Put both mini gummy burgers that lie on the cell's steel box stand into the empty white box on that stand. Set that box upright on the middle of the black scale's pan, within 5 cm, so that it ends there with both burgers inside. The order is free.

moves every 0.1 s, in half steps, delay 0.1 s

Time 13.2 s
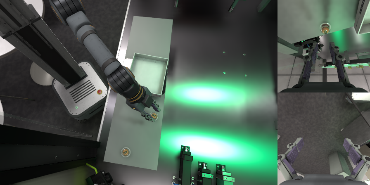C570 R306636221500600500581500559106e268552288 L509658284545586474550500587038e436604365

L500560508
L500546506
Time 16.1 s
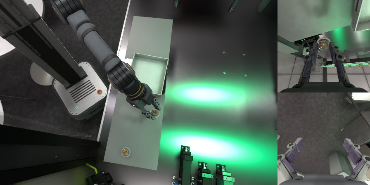C570 R306636221500600500581500559106e268552288 L509655286545585473550501586032e436605367

L499498566500504500500
L498498588500506500500
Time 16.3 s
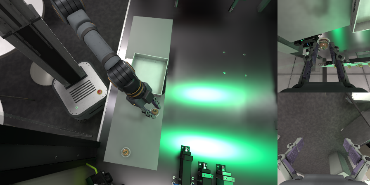C570 R306636221500600500581500559106e268552288 L509655288545585473550501586032e435606369

L498498612502508500500
L499500622500508500500
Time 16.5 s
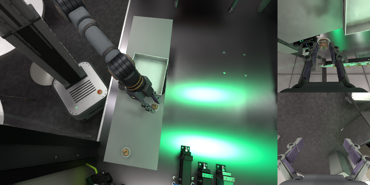C570 R306636221500600500581500559106e268552288 L509654294544585472552501586032e434609376

L499500630500508500500
L499502628500508500500
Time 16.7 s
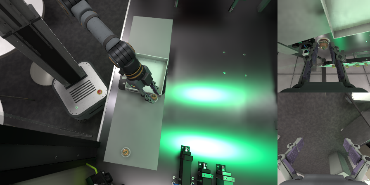C570 R306636221500600500581500559106e268552288 L508654305544585471554501584032e434612386

L497510618
L498524600502506502500
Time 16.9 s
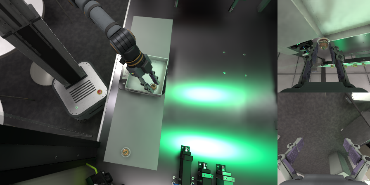C570 R306636221500600500581500559106e268552288 L508654316544585470556501583032e436613399

L499542570
L501554540
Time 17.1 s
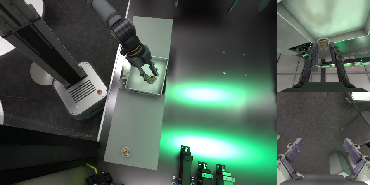C570 R306636221500600500581500559106e268552288 L508656325543585470557500582032e437612409

L500552516
L500542506
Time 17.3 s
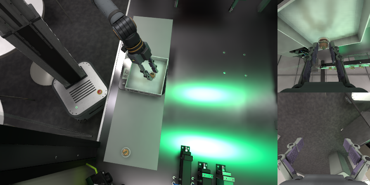C570 R306636221500600500581500559106e268553288 L508660329542585469558501581032e438611414

L498522502
L500508502500500500520
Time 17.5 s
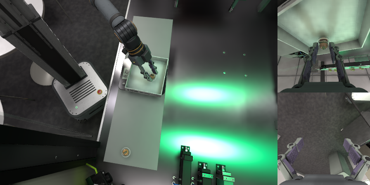C570 R306636221500600500581500559106e268553288 L508665330542586470558500581032e436611413

L500500504
hold
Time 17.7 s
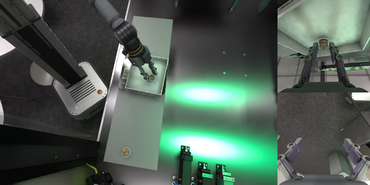C570 R306636221500600500581500559106e268553288 L508666330542586470558500581032e436612413

hold
hold
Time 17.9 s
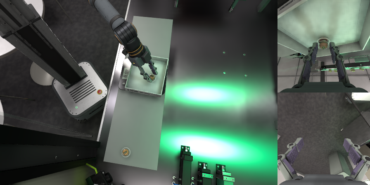C570 R306636221500600500581500559106e268552288 L508666330542586470558500581038e436612413

hold
hold
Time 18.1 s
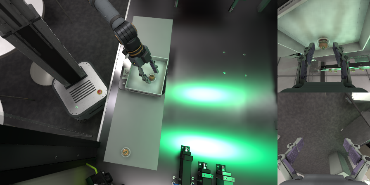C570 R306636221500600500581500559106e268552288 L508666330542586470558500581052e436612413

hold
L500484502
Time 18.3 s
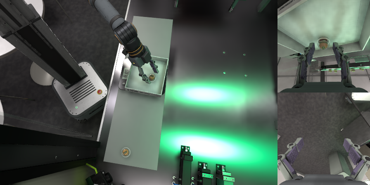C570 R306636221500600500581500559106e268552288 L508666330542586470558500581052e436612413

L500466500498502500500
L494440488498504498500
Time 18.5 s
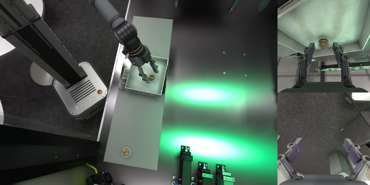C570 R306636221500600500581500559106e268552288 L508665330542586470558500581052e436612413

L489428470498508498500
L475442435498516498500
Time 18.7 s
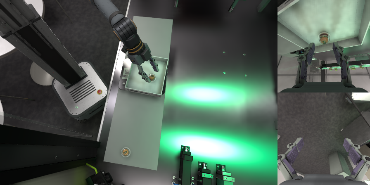C570 R306636221500600500581500559106e268552288 L507660329542585469559500581052e437611414

L466470405496524498500
L456494383494530498500
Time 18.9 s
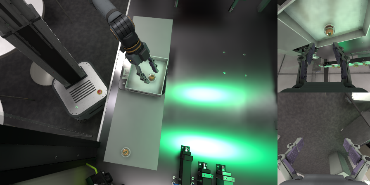C570 R306636221500600500581500559106e268552288 L505654323541585466563501578052e437611411

L455500377494532496500
L455502377494532496500
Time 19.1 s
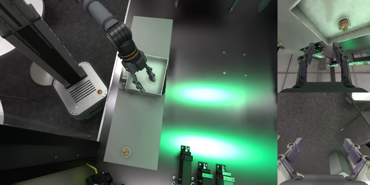C570 R306636221500600500581500559106e268552288 L502654312538584461570501571052e434614403

L455502379494532496500
L455502379494532498500
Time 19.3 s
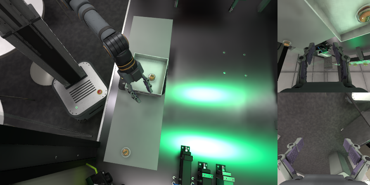C570 R306636221500600500581500559106e268553288 L498655301535583457577501564052e430614394

L455502381494534498500
L453502379494534498500
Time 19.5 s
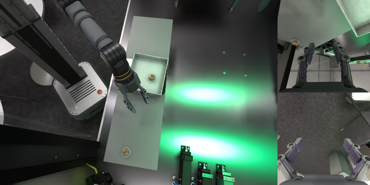C570 R306636221500600500581500559106e268552288 L493655290531582452583501556052e428614385

L453504379494532496500
L455502381494532496500
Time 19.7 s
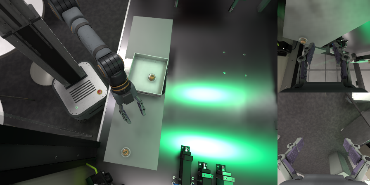C570 R306636221500600500581500559106e268552288 L489656279527581448588501547052e427612377

L456502387494530496500
L462500401494528498500
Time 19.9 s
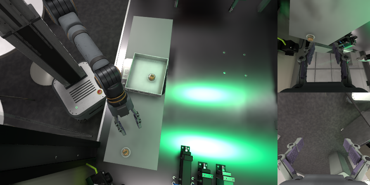C570 R306636221500600500581500559106e268552288 L485656268523580445592500539052e427609370

L468500417494522498500
L475500439494516500500
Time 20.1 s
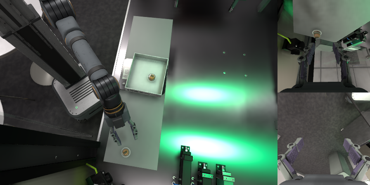C570 R306636221500600500581500559106e268552288 L482656259519579442595500531052e428605363

L483500460496512500500
hold
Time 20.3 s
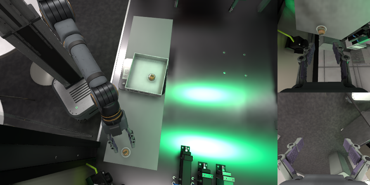C570 R306636221500600500581500559106e268552288 L480657253516578440596500527052e429602358

L498498496
hold
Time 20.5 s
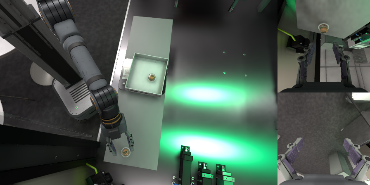C570 R306636221500600500581500559106e268552288 L479657252515578439597501524052e430601356

hold
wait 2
L500508500
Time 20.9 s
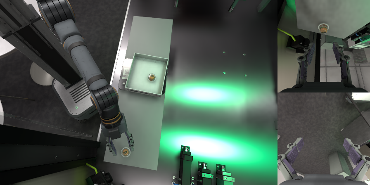C570 R306636221500600500581500559106e268552288 L479657252515578439597501524052e430601356

L502520496
L502538492
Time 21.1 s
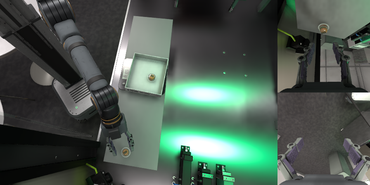C570 R306636221500600500581500559106e268552288 L479658251515578439597501525052e430601356

L502550490
L502556494
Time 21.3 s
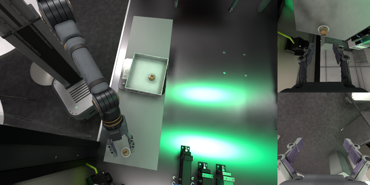C570 R306636221500600500581500559106e268552288 L479661250515578439597501525052e431599355

L502552498
L502540502
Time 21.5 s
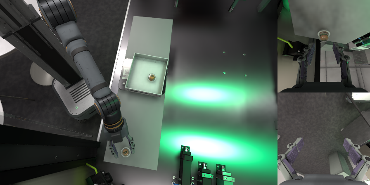C570 R306636221500600500581500559106e268552288 L479667249515578439597501524052e433596352

L500528504
hold
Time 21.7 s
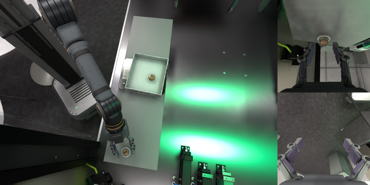C570 R306636221500600500581500559106e268552288 L480671249515578439597501524052e435593350

hold
L498498506
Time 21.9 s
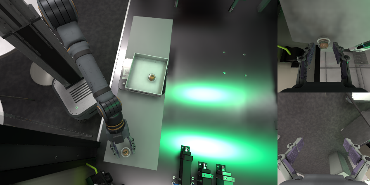C570 R306636221500600500581500559106e268552288 L480672249515578439597501525052e437591349

L498496506500500500478
hold
L500496504
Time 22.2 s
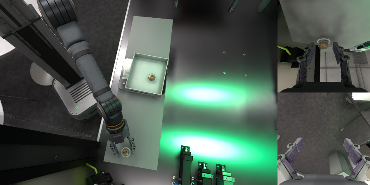C570 R306636221500600500581500559106e268552288 L479672249515578439597501525052e437591349

hold
hold
